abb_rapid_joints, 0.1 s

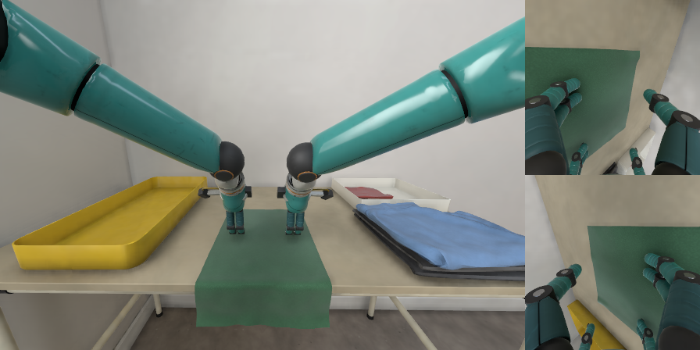R joints 95 31 -103 67 50 -45 -94, 696 -81 50, 67 0 -74, -74 1 -67, 89, tips 0 -54 146, 12 53 147, -12 53 147. L joints 98 28 -107 65 53 -42 -94, 698 67 51, 66 -1 -75, 75 -1 66, 90, tips 0 54 145, 12 -53 146, -12 -53 147. Torso joints 467. Base. Head 0 14. Camera 201 0 287, 97 0 -25, 0 -100 0
T_ROB_R: MoveAbsJ [95.2,30.6,-102.7,67.1,49.8,-45.2,-93.7], vmax, fine, tool0;
T_ROB_R: g_MoveTo 89.4;
T_ROB_R: Set_thumb [0.0,-53.7,145.6];
T_ROB_R: Set_index [11.5,52.7,146.5];
T_ROB_R: Set_middle [-11.5,52.8,146.7];
T_ROB_L: MoveAbsJ [97.8,28.4,-106.9,65.2,53.4,-42.3,-93.7], vmax, fine, tool0;
T_ROB_L: g_MoveTo 89.8;
T_ROB_L: Set_thumb [0.0,53.9,145.4];
T_ROB_L: Set_index [11.5,-53.1,146.3];
T_ROB_L: Set_middle [-11.5,-53.0,146.7];
Set_torso [467.4];
Set_base [0.0,0.0,0.0];
Set_head [0.1,14.3];

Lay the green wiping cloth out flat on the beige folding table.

T_ROB_R: MoveAbsJ [95.2,30.6,-102.7,67.1,49.7,-45.2,-93.7], vmax, fine, tool0;
T_ROB_R: g_MoveTo 89.5;
T_ROB_R: Set_thumb [0.0,-53.1,145.2];
T_ROB_R: Set_index [11.5,53.5,146.4];
T_ROB_R: Set_middle [-11.5,53.7,146.7];
T_ROB_L: g_MoveTo 89.9;
T_ROB_L: Set_thumb [0.0,54.1,145.4];
T_ROB_L: Set_index [11.5,-53.0,146.2];
T_ROB_L: Set_middle [-11.5,-52.9,146.6];
Set_base [0.2,0.0,0.0];
